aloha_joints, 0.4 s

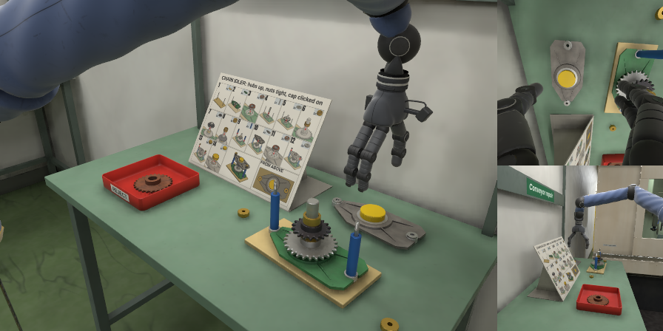R joints 30 120 -49 95 -73 24 -58, 337 -938 169, 0 1 -100, -73 68 1, 134, tips 0 -79 176, 15 77 178, -15 77 178. Torso joints 588. Base. Camera -477 -731 562, 90 8 -44, 9 -100 0
[0.526, 2.092, -0.855, 1.657, -1.272, 0.427, -1.016, 0.88, 0.000, -0.079, 0.176, 0.015, 0.077, 0.178, -0.015, 0.077, 0.178, 0.588, 0.000, 0.000, 0.000]

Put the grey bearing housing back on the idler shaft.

[0.420, 2.029, -0.856, 1.578, -1.173, 0.407, -1.014, 0.88, 0.000, -0.079, 0.176, 0.015, 0.077, 0.178, -0.015, 0.077, 0.178, 0.589, 0.000, 0.000, 0.000]
